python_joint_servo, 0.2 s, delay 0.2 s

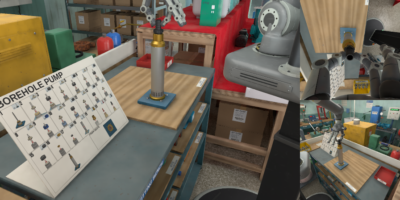R joints 19 10 43 110 -29 78 162, 477 147 374, -5 -2 -100, -93 -37 5, 19, tips 0 -23 175, 30 95 176, 0 20 177, -30 108 171. Torso joints 880. Base. Camera -238 860 546, 65 -60 -47, -68 -73 0
arm.servo_j([0.338, 0.169, 0.743, 1.916, -0.507, 1.364, 2.834])
arm.gripper.move(0.019)
arm.move_thumb(0.000, -0.023, 0.175)
arm.move_index(0.030, 0.095, 0.176)
arm.move_middle(0.000, 0.020, 0.177)
arm.move_ring(-0.030, 0.108, 0.171)
torso.move(0.880)
base.move(0.000, 0.000, 0.000)

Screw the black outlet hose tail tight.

arm.servo_j([0.328, 0.169, 0.728, 1.916, -0.499, 1.363, 2.921])
arm.gripper.move(0.025)
arm.move_thumb(0.000, -0.026, 0.175)
arm.move_middle(0.000, 0.023, 0.178)
arm.move_ring(-0.030, 0.108, 0.170)
